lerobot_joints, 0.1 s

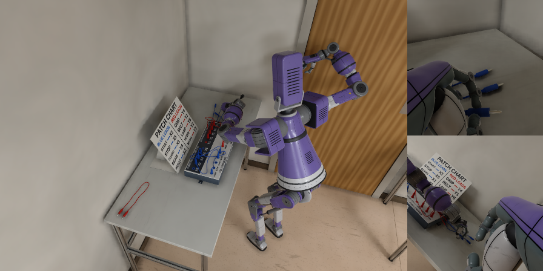R joints 98 112 -39 105 147 -85 -42, 290 -380 419, 16 22 -96, 58 77 27, 10, tips 17 29 107, 18 65 107, 6 43 75, -10 41 66. L joints 80 6 -69 75 12 -71 108, 632 -80 36, 26 -42 -87, -85 -52 0, 0, tips 16 -35 107, 25 -55 108, 7 -45 63, -10 -44 55. Torso joints 441. Base. Camera -644 1090 1466, 57 -42 -70, -60 -80 -1
{"right_j1.pos": 98.3, "right_j2.pos": 112.4, "right_j3.pos": -38.6, "right_j4.pos": 105.3, "right_j5.pos": 146.7, "right_j6.pos": -84.8, "right_j7.pos": -41.6, "right_grip.pos": 11, "right_thumb_x.pos": 17.3, "right_thumb_y.pos": 28.7, "right_thumb_z.pos": 106.7, "right_index_x.pos": 17.8, "right_index_y.pos": 64.8, "right_index_z.pos": 107.3, "right_middle_x.pos": 6.2, "right_middle_y.pos": 43.3, "right_middle_z.pos": 74.5, "right_ring_x.pos": -9.9, "right_ring_y.pos": 40.5, "right_ring_z.pos": 65.6, "left_j1.pos": 80.0, "left_j2.pos": 6.3, "left_j3.pos": -69.5, "left_j4.pos": 74.9, "left_j5.pos": 11.9, "left_j6.pos": -71.3, "left_j7.pos": 107.7, "left_grip.pos": 0, "left_thumb_x.pos": 15.5, "left_thumb_y.pos": -34.6, "left_thumb_z.pos": 107.0, "left_index_x.pos": 25.1, "left_index_y.pos": -54.5, "left_index_z.pos": 108.0, "left_middle_x.pos": 6.6, "left_middle_y.pos": -45.2, "left_middle_z.pos": 62.8, "left_ring_x.pos": -9.9, "left_ring_y.pos": -43.6, "left_ring_z.pos": 55.3, "t1.pos": 441.2, "forward.pos": 0.0, "left.pos": 0.0, "turn_left.pos": 0.0}

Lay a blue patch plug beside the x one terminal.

{"right_j1.pos": 98.3, "right_j2.pos": 112.4, "right_j3.pos": -38.7, "right_j4.pos": 105.4, "right_j5.pos": 146.7, "right_j6.pos": -84.7, "right_j7.pos": -41.6, "right_grip.pos": 11, "right_thumb_x.pos": 17.3, "right_thumb_y.pos": 28.7, "right_thumb_z.pos": 106.7, "right_index_x.pos": 17.6, "right_index_y.pos": 65.3, "right_index_z.pos": 107.5, "right_middle_x.pos": 5.4, "right_middle_y.pos": 43.4, "right_middle_z.pos": 74.2, "right_ring_x.pos": -9.9, "right_ring_y.pos": 40.5, "right_ring_z.pos": 65.4, "left_j1.pos": 84.8, "left_j2.pos": 7.5, "left_j3.pos": -67.7, "left_j4.pos": 79.6, "left_j5.pos": 17.7, "left_j6.pos": -77.2, "left_j7.pos": 103.9, "left_grip.pos": 0, "left_thumb_x.pos": 19.5, "left_thumb_y.pos": -41.6, "left_thumb_z.pos": 103.0, "left_index_x.pos": 19.6, "left_index_y.pos": -50.0, "left_index_z.pos": 104.8, "left_middle_x.pos": 6.6, "left_middle_y.pos": -45.3, "left_middle_z.pos": 62.9, "left_ring_x.pos": -9.9, "left_ring_y.pos": -43.6, "left_ring_z.pos": 55.3, "t1.pos": 441.7, "forward.pos": -0.1, "left.pos": 0.1, "turn_left.pos": 0.0}
